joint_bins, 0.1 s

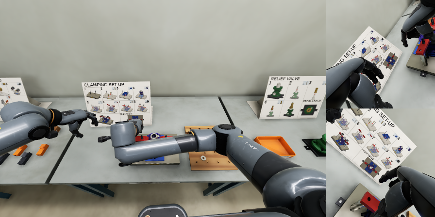R joints 53 16 -78 108 17 -102 94, 450 112 160, 0 -6 -100, 100 -4 1, 64, tips 17 -9 123, 28 99 125, 6 44 75, -13 41 66. L joints -27 93 11 132 80 -40 7, 459 321 222, 0 0 -100, -85 53 0, 57, tips 17 -10 124, 27 -84 125, 6 -84 125, -13 -40 67. Torso joints 792. Base. Head -4 47. Camera 130 -4 688, 68 -4 -73, -6 -100 0

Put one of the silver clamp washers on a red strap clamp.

124 139 132 139 128 127 125 128 128 129 128 128 124 125 128 128 128 128 128 128 128 128 128 128 128 128 128 152 128 128 128 128 128 128 128 128 128 128 128 128 128 128 128 128 128 128
